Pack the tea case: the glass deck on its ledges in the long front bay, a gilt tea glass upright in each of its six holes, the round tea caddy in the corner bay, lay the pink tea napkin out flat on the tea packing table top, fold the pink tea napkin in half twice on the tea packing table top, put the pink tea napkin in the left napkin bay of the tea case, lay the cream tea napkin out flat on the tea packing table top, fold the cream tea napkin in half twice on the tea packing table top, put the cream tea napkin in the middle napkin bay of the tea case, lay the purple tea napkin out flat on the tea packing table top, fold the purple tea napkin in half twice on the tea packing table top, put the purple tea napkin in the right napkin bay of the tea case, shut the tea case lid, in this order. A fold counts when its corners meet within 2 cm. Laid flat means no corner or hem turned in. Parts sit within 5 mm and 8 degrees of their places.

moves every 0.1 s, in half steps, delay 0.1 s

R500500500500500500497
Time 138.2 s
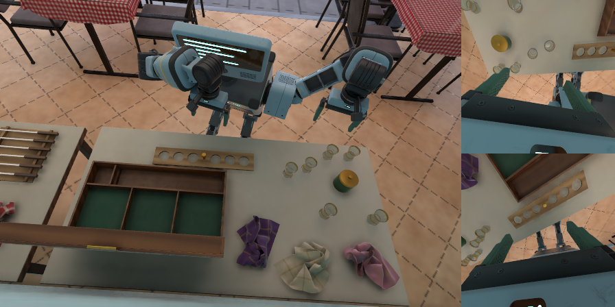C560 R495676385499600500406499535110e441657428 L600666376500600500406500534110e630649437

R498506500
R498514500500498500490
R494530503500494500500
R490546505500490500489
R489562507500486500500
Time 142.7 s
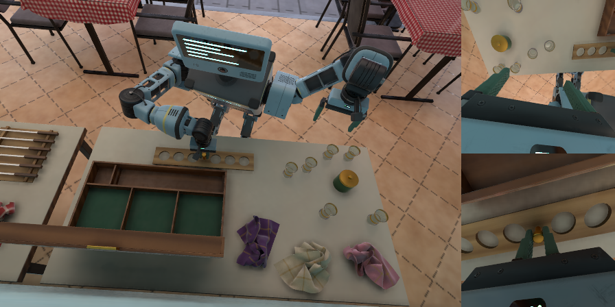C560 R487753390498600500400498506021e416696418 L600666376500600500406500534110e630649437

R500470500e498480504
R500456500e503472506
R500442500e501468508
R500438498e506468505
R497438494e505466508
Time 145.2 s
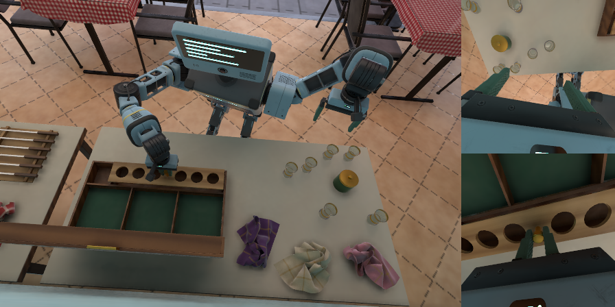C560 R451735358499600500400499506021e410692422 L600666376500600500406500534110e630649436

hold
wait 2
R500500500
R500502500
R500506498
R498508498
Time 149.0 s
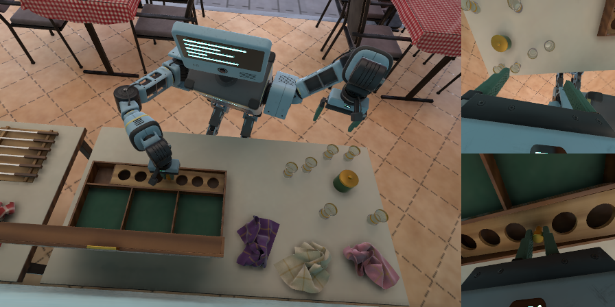C560 R451743358499600500400499507021e409697422 L600666376500600500406500534110e630649436

R502508500
R502512500
R500500500
hold
hold
hold
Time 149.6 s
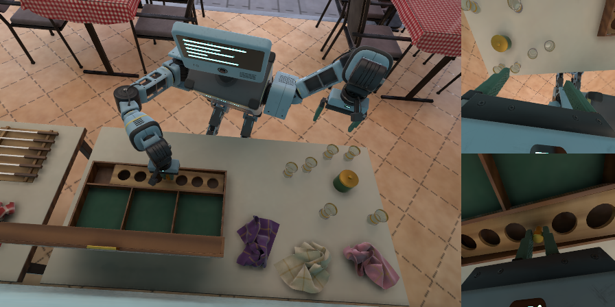C560 R451744358499600500400499507021e409697422 L600666376500600500406500534110e630649436

hold
hold
R504500500
R504498500
R504498500
R504498500
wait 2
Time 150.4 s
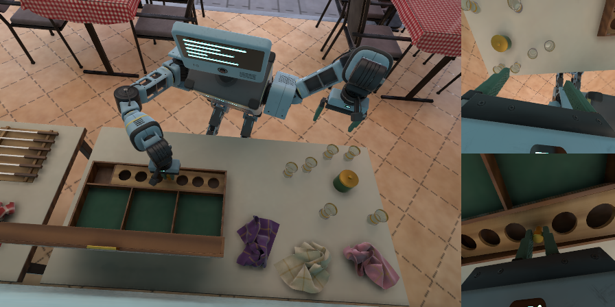C560 R452744358499600500400499507021e410697422 L600666376500600500406500534110e630649436

hold
R502500500
R502502500
R502504500500500498500
R502506502500500496500
R502506502499500494500
R502506500
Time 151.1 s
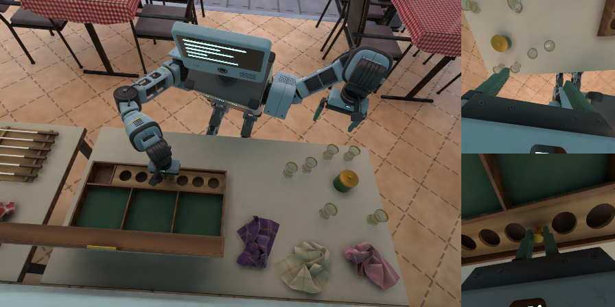C560 R452745358501600500400501507021e409698422 L600666376500600500406500534110e630649436

R500508500500500496500
R500508500
R502508500500500498500
R502508500
R502508500
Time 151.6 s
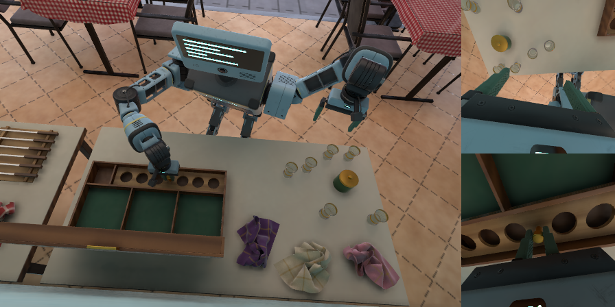C560 R452747358503600500400503507021e408699423 L600666376500600500406500534110e630649436

R500500500
R502500500
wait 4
R500500502
R498500504
hold
hold
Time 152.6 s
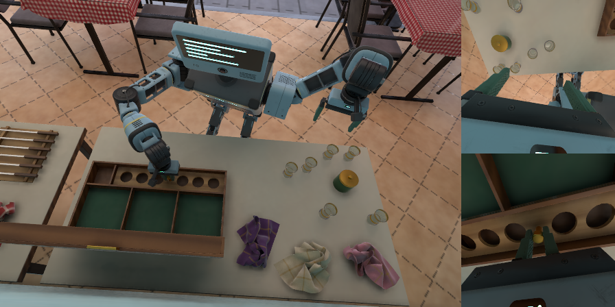C560 R452747358503600500400503507021e408699423 L600666376500600500406500534110e630649437

hold
R498500500500500500519
hold
hold
hold
hold
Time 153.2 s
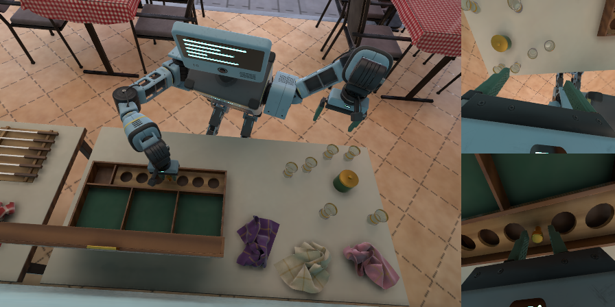C560 R452747358503600500400503507040e408699423 L600666376500600500406500534110e630649436

hold
R500494500
R500486500500500500504
R502470500
R502452500
R498438502500500500504
R492428505
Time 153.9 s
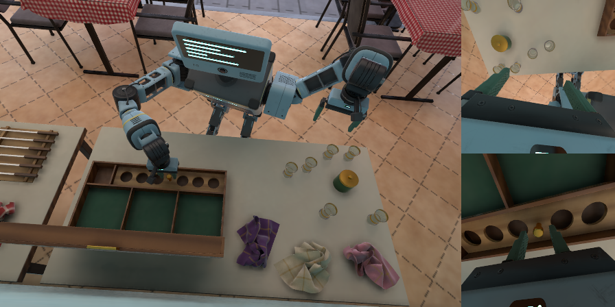C560 R452740358503600500400503507044e408696423 L600666376500600500406500534110e630649436

R485430511
R473442518
R460458527
R447474539502500502500
R438482547502500502505
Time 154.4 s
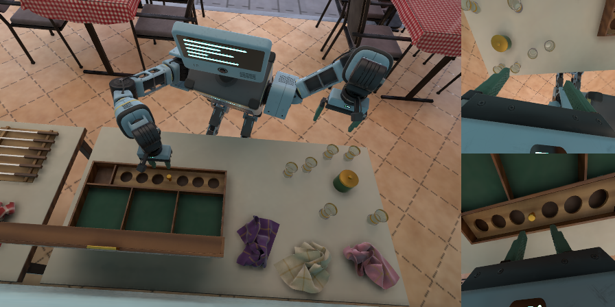C560 R444723363503600500400503507048e404689429 L600666376500600500406500534110e630649436

R434484552e448492555
R432486554
R434486556500498502497
R436486556
R438486553
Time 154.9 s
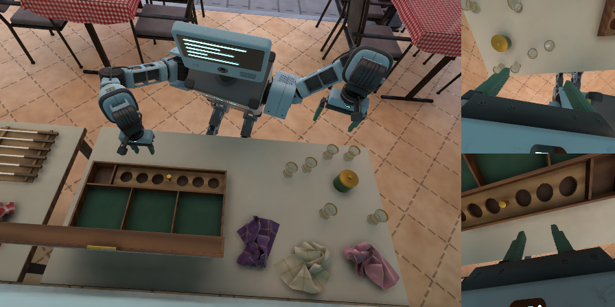C560 R426719378502600500400502506050e390688444 L600666376500600500406500534110e630649437

R438488551
R434486552502500502500
R434486552
R436486552500500502500e475498560
R436486552e477502560
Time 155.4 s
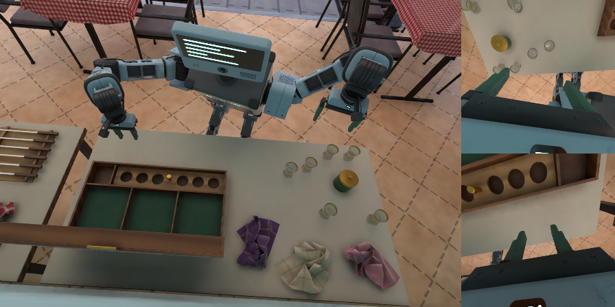C560 R408715392501600500400501506050e381690460 L600666376500600500406500534110e630649436

R436486554500500502500e481506554
R440488551
R448490545
R459492534e493496535
R472494522e496492528
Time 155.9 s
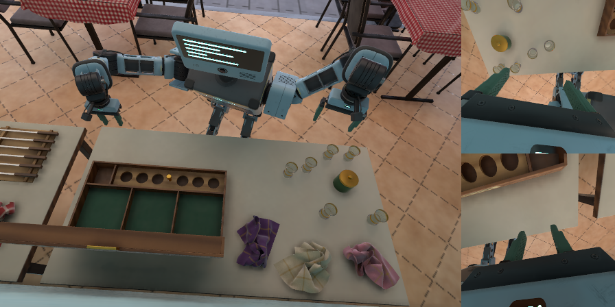C560 R392712405500600500400500506050e377691473 L600666376500600500406500534110e630649437

R485498513e499492514
R494500504502500502500e500498502
hold
hold
hold
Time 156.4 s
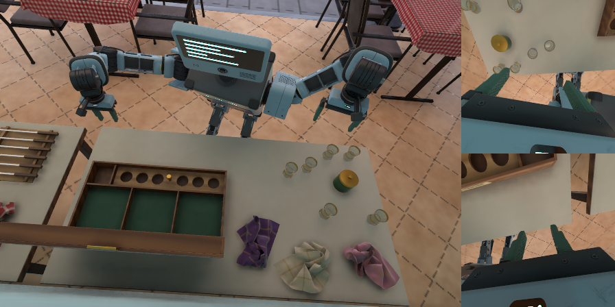C560 R389711408499600500400499506050e377691475 L600666376500600500406500534110e630649436

hold
L506500499498498500500
L516500497496494502500
L528502494496492504500
L540504493494488504500
L549506492490484505500e523520516
